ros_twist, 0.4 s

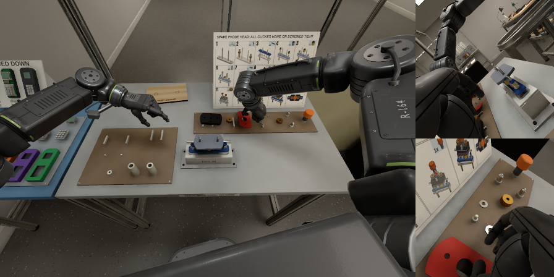R 559 -299 33, 26 16 -95, -22 -95 -22, 13, tips 14 21 90, 14 58 92, 5 36 62, -8 33 55, -18 33 50. L 518 61 132, -15 -40 -90, 32 84 -43, 46, tips 12 1 103, 13 -79 103, 5 -36 62, -8 -33 55, -18 -32 50. Base. Head -13 53. Camera 127 -17 535, 58 -14 -80, -23 -97 0

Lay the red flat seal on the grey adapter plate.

right_twist: {linear: {x: -0.001, y: 0.000, z: -0.008}, angular: {x: 0.00, y: 0.00, z: -0.01}}
right_gripper: {position: 0.013}
right_thumb: {thumb_x: 0.000, thumb_y: 0.000, thumb_z: 0.000}
right_index: {index_x: 0.000, index_y: 0.000, index_z: 0.000}
right_middle: {middle_x: 0.000, middle_y: 0.000, middle_z: 0.000}
right_ring: {ring_x: 0.000, ring_y: 0.000, ring_z: 0.000}
right_little: {little_x: 0.000, little_y: 0.000, little_z: 0.000}
left_twist: {linear: {x: 0.000, y: 0.000, z: 0.000}, angular: {x: 0.00, y: 0.00, z: 0.00}}
left_gripper: {position: 0.046}
left_thumb: {thumb_x: 0.000, thumb_y: 0.000, thumb_z: 0.000}
left_index: {index_x: 0.000, index_y: 0.000, index_z: 0.000}
left_middle: {middle_x: 0.000, middle_y: 0.000, middle_z: 0.000}
left_ring: {ring_x: 0.000, ring_y: 0.000, ring_z: 0.000}
left_little: {little_x: 0.000, little_y: 0.000, little_z: 0.000}
cmd_vel: {linear: {x: 0.000, y: 0.000}, angular: {z: 0.000}}
head: {pan: 0.00, tilt: 0.00}
